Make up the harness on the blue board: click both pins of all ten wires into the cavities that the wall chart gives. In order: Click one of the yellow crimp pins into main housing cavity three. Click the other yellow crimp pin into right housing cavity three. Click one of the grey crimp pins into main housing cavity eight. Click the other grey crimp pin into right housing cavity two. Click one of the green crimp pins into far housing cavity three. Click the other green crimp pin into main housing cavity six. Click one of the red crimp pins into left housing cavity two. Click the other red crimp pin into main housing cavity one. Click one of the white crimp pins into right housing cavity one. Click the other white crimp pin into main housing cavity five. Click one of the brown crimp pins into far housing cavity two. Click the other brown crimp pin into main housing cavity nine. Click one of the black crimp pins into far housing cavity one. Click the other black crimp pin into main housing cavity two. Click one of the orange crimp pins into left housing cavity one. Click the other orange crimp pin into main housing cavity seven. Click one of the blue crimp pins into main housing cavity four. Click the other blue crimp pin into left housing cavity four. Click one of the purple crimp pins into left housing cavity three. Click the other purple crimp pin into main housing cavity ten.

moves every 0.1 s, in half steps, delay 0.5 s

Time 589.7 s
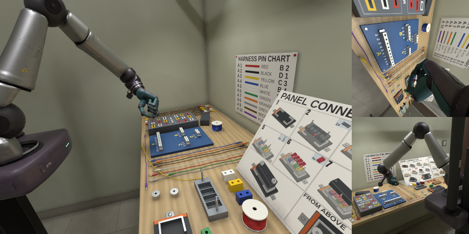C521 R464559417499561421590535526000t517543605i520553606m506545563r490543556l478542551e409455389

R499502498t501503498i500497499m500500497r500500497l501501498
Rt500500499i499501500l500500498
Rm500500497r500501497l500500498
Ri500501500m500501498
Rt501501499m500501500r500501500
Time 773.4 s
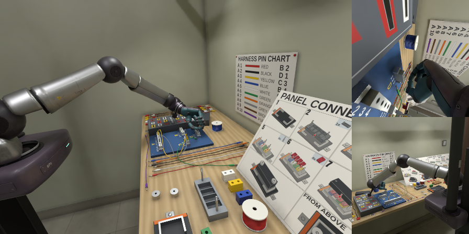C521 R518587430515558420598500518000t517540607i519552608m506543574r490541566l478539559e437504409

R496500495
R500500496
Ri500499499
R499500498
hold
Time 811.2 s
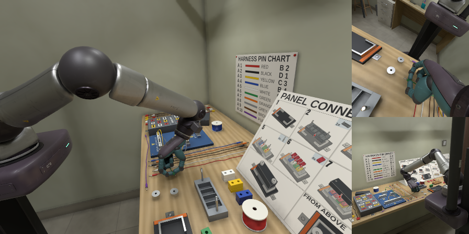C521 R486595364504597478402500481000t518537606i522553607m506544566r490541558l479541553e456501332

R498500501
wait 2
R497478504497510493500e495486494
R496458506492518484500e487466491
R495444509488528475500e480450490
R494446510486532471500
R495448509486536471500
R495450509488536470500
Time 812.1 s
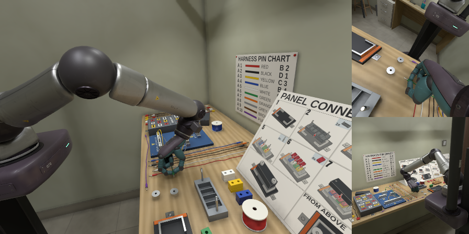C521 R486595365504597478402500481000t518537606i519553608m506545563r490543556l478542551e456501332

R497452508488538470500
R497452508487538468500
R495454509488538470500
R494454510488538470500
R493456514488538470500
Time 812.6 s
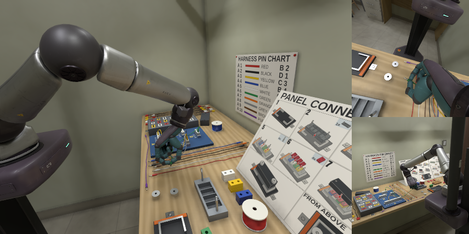C521 R486585366516593467401517501000t518537606i519553608m506545563r490543556l478542551e452492331

R492458520490538469500
R490462525490538469500
R486468531490538469500
R485474534492538469500
R483480539492538469500e482468528
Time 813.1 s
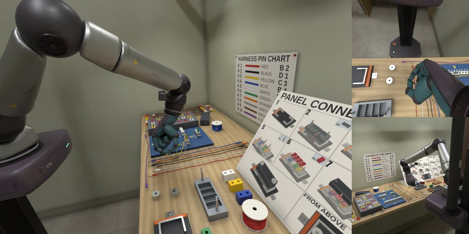C521 R486575367525585454411539524000t518537606i519553608m506545563r490543556l478542551e447481331

R483486539493538470500
R482492542494538469500
R482496542494538469500
R482496542495538467500
R482496542495538467500
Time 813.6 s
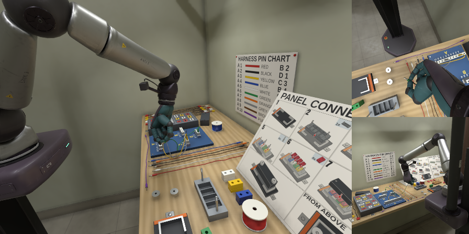C521 R484568373528575440431559542000t518537606i519553608m506545563r490543556l478542551e441471336

R482496542495538467500
R481496540496538469500
R483496539498538468500
R483496539499536465500
R483496539499536465500
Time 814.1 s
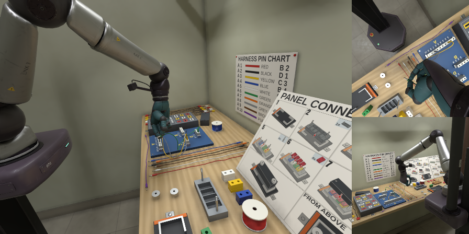C521 R480566381526566429460574554000t518537606i519553608m506545563r490543556l478542551e437465344

R482496542499536465500
R483496539501536464500
R481496540501534464500
R480496538501534464500
R483494539503534463500e482496546
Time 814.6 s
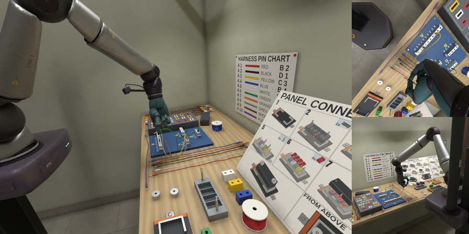C521 R477565390520559422494581559000t518537606i519553608m506545563r490543556l478542551e433461353

R482494537502534462500e484498545
R482496537504532461500
R482496537504530461500
R482496537504530461500
R482496537505530460500
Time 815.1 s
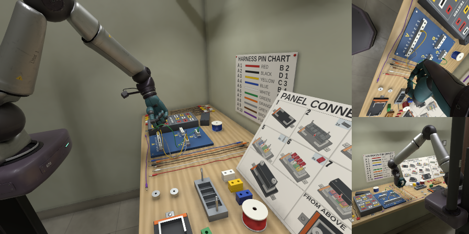C521 R473565398513554417529578556000t518537606i519553608m506545563r490543556l478542551e428458364

R482498537505528460500
R482500537506528457500
R483506535506526457500
R483512535506526457500
R485520529506524457500
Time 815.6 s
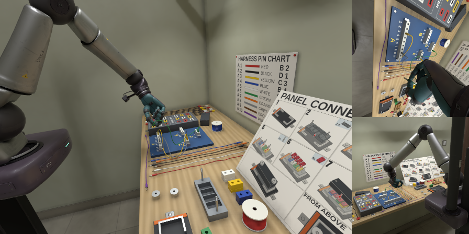C521 R470564406509553416561564547000t518537606i519553608m506545563r490543556l478542551e425457374

R486524527508524456500
R487530519508522456500
R489534514510520455500
R493542508508518456500e501548562
R494548507507516459500
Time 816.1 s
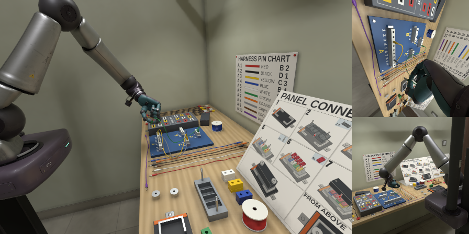C521 R466565414508554416585540535000t518537606i519553608m506545563r490543556l478542551e421460385

R496560506504512471500
R495566504
R495552503
hold
hold
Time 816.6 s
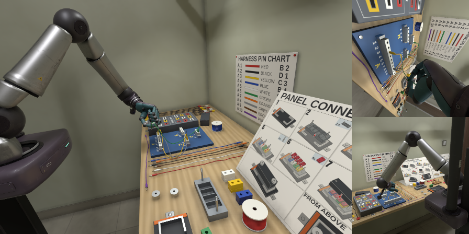C521 R465572418513556418597510522000t518537606i519553608m506545563r490543556l478542551e419467398

hold
hold
R507506510
R515514517
R525514519t501508497i502492495
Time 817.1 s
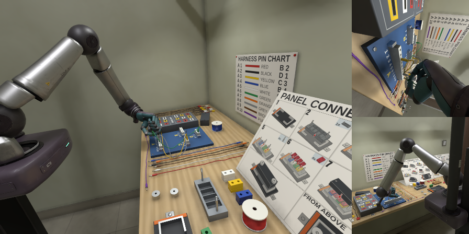C521 R464582419515556418598500518000t518537606i519553608m506545563r490543556l478542551e421476407

R528508513
R530500508502500499500t501509496
R528498502
R518500491
R505502482
R497506484
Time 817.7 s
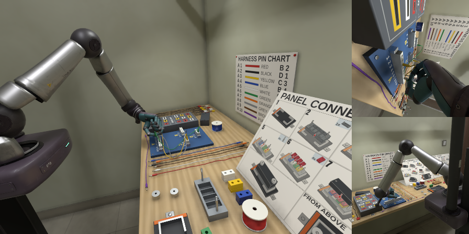C521 R466584421515556418598500518000t518537606i519553608m506545563r490543556l478542551e422479409

R496510491
R495510498
R495506503
R494502505
R492502506t501510495i499491495
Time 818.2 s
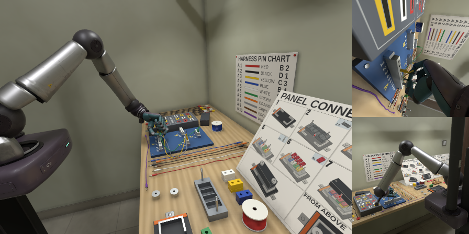C521 R471585421515556419598500518000t518538606i522553608m506545563r490543556l478542551e423480408

R492502506t502512493i500489493
Rt502513492i500487492
Rt503515491i502485490
Rt504517489i504483488
Rt504518488i504482486
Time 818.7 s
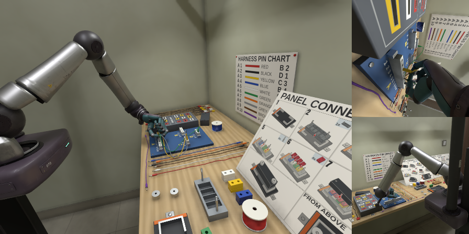C521 R470587421515556418598500518000t517538606i522553608m506545563r490543556l478542551e423481409

hold
R496500502
R496498506
R495498509
R496500511e505508502
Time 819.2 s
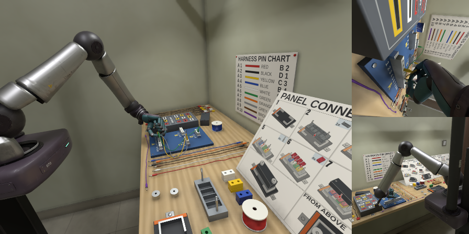C521 R470587422515556419598500518000t516538606i519554609m506545563r490543556l478542551e423481409

R494500512
R494502510
hold
R491504504
hold
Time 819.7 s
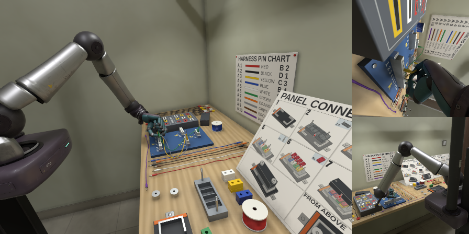C521 R470587422515556418598500518000t516538606i519554609m506545563r490543556l478542551e423482410

R492506502
R494506501
R496508502
R495508504
R494508505
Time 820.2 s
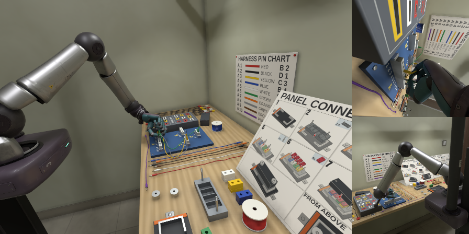C521 R470587423515556418598499518000t516539606i519554609m506545563r490543556l478542551e423482410

R493506503
R491506500
hold
hold
hold
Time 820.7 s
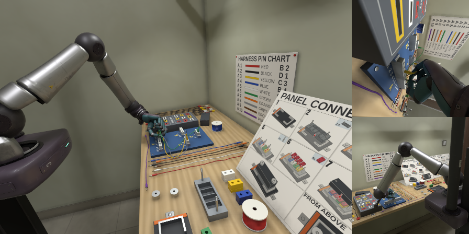C521 R470587423515556418598499518000t515539606i519554609m506545563r490543556l478542551e423483410

hold
R493500499t504516489i504483487l500500501
R495496498t503508495i502492493m500499504r500499502
R496488497504500503500t502498499i500502497m500500506r500498507l501498505
R500480496508500503500t501495501i499506499m500499509r500498509l501498507
R506472493510500502500t501494501i499507500m500499507l501498506
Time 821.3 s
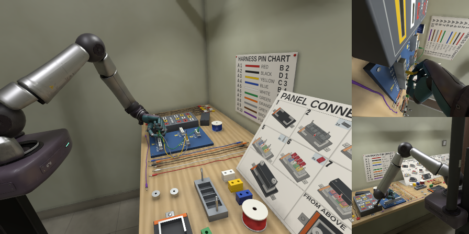C521 R469588423515556419598499518000t516539606i519554609m506545563r490543556l478542551e423483410

R506472490512500501500t500495501i499505501m500500502r500500504l500499504
R505480491t500498500m500500502l500500502
hold
Ri500499500
R499498498t500505500i501495500
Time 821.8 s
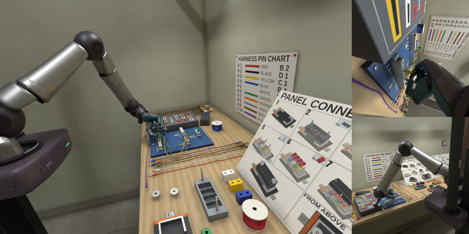C521 R469587423515557419598500518000t518537606i519556607m506544569r490541562l478540555e423481409

hold
R499500498i500495500
Ri500495500
Ri500495500
Rt500501499i501495499
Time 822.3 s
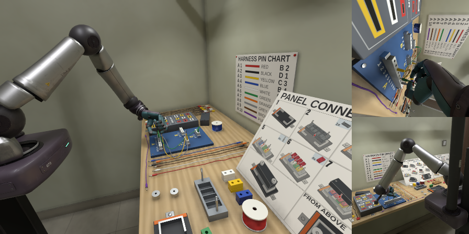C521 R470583422514561422598500518004t517533607i518561608m506543574r490541566l478539560e423477406

Rt500502500i501495499
Rt500504500i501495499
Ri501495498
Rt500505499
Rt500503498
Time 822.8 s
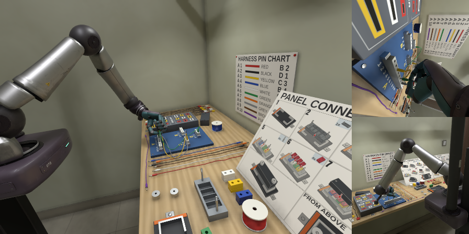C521 R470584422514561422598500518000t517538607i519554608m506543574r490541566l478539560e423477406

Rt501505497i501494496m500500498r500500498l501500498
Rm500500497r500500497
R499500498m500500497l501500497
R499502498t500506497i500494496m500500497r500500497
R498508496t500506496i500493495m500500497r500500497l500500498
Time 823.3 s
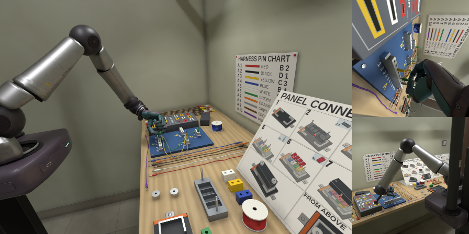C521 R470583422514561422598500518000t517539607i520551609m506543574r490541566l478539560e423477406

R496512497t501507496l500501498
R495518498t501506497i501494496r499501498
R492524497i501493496
R492526497t502507497r500501500
R492526497i502492496
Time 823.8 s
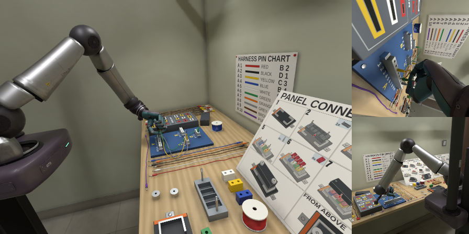C521 R470584422514561422598500518000t517539607i519551608m506543570r490541562l479539556e423477406

R493518494t502507496i502491495
R491516495
R492516497t503508496
R494516501i502490494
R496514500
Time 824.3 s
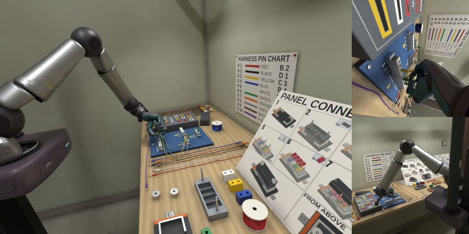C521 R470586422515561422598499518000t516540606i519552608m507543568r490541560l479540555e423479407

R499514498t504510496i503488493m500501499r500500499
R502514499
Rt504511495i503487492m500501498l500500499
R501514497
R501514497t504512494i503487491r499501499
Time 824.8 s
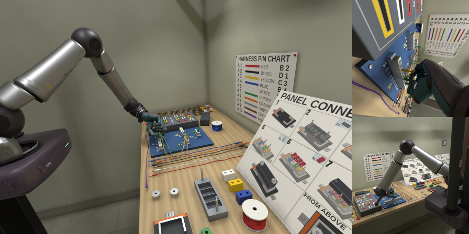C521 R470586422515562423598499518000t515540605i519552608m507543568r490542561l479541555e423479407

hold
Rt504513493i503486490m500500499r500501498l500500499
hold
Rt505514493i504485490m500500499l500501499
R499508498
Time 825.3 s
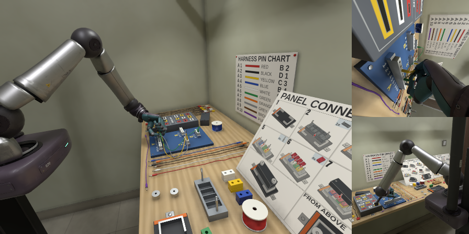C521 R470586422515562423598499518000t515540605i519552608m507545566r490541560l479540554e424479407

R496498497t506514493i503485489m500500499l500501499
R496492500t506512494i503487491
R495488503t505504498i501496496m500499503r500499502l501498502
R494484512t504494502i499507500m500499504r500498507l501497504
R493476523t503490503i499511501m500499508r500499504l500499504
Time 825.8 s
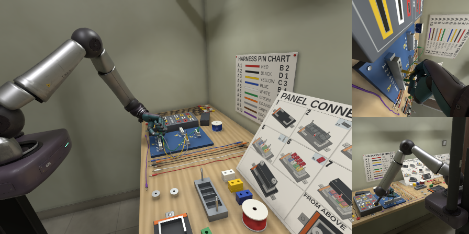C521 R470587422515562423598499518000t513542604i519551607m507545565r490543558l478541553e424479407

R493454532t502489503i498512501l500499503e493486494
R492426535t501494500m499500505r500500502
R494414516502496508500t500491499i499510500l500500502
R497424488504490522500t498484502i497518502l501500502
R500444458506484535500t497482510i498523513r500500502
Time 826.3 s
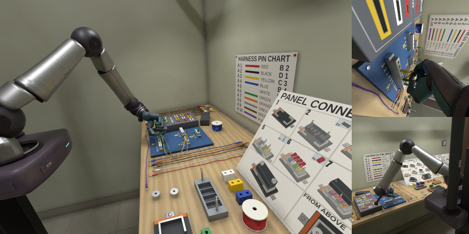C521 R470585423514561422598500518000t516539606i519553607m507543568r490541562l479539555e423478407

R501464442506480541500t496482513l501500502
R502476435507478543500i500509508l500500501
R501486431509478542500t498494505i500502502
R501494431509476542500t501498501r500499500
R501500428511476541500t501499500
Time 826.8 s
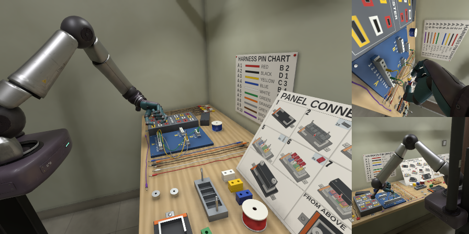C521 R469572427513563424598506521022t517521608i516574610m506543574r490541565l479539558e421471402

R500504429513474541500e508472405
R501506428514472540500
R501506428515472537500
R501506428515470537500
R500506429517470536500
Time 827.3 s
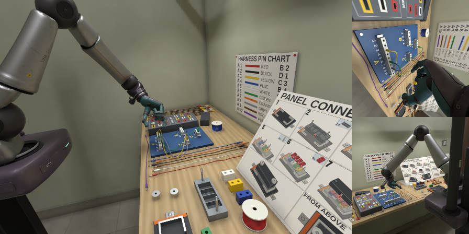C521 R469568415505569428588531535044t514507620i515588621m506543574r490541566l479539560e421458383

R500506429519468535500
R501506428520468533500
R501506428520468533500
R501508428521468530500
R502508430523468529500e519534382
